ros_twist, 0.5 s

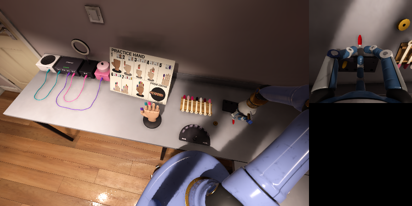R 581 -39 55, 0 0 -100, 21 98 0, 20, tips 0 -18 147, 16 9 147, -16 9 147. Base. Head 33 59. Camera -3 188 826, 43 28 -86, 54 -84 0

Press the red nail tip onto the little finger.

twist: {linear: {x: 0.002, y: -0.003, z: -0.058}, angular: {x: 0.00, y: 0.00, z: 0.00}}
gripper: {position: 0.021}
thumb: {thumb_x: 0.000, thumb_y: 0.000, thumb_z: 0.000}
index: {index_x: 0.000, index_y: 0.000, index_z: 0.000}
middle: {middle_x: 0.000, middle_y: 0.000, middle_z: 0.000}
cmd_vel: {linear: {x: 0.000, y: 0.000}, angular: {z: 0.000}}
head: {pan: 0.00, tilt: 0.00}
